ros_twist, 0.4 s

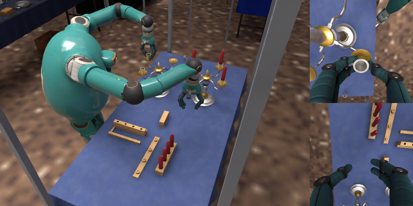R 498 -411 1011, 0 0 -100, -87 49 0, 43, tips 0 -31 145, 12 30 147, -12 30 146. L 422 158 983, 0 0 -100, -73 69 0, 19, tips 0 19 145, 12 -19 147, -12 -14 146. Base. Camera 98 -1309 1883, 18 73 -66, 97 -25 -2

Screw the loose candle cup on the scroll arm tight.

right_twist: {linear: {x: 0.000, y: 0.000, z: 0.000}, angular: {x: 0.00, y: 0.00, z: 0.00}}
right_gripper: {position: 0.044}
right_thumb: {thumb_x: 0.000, thumb_y: 0.000, thumb_z: 0.000}
right_index: {index_x: 0.000, index_y: 0.000, index_z: 0.000}
right_middle: {middle_x: 0.000, middle_y: 0.000, middle_z: 0.000}
left_twist: {linear: {x: 0.000, y: 0.000, z: 0.000}, angular: {x: 0.00, y: 0.00, z: 0.00}}
left_gripper: {position: 0.028}
left_thumb: {thumb_x: 0.000, thumb_y: 0.034, thumb_z: 0.009}
left_index: {index_x: 0.000, index_y: -0.034, index_z: 0.006}
left_middle: {middle_x: 0.000, middle_y: -0.030, middle_z: 0.006}
cmd_vel: {linear: {x: 0.000, y: 0.000}, angular: {z: 0.000}}
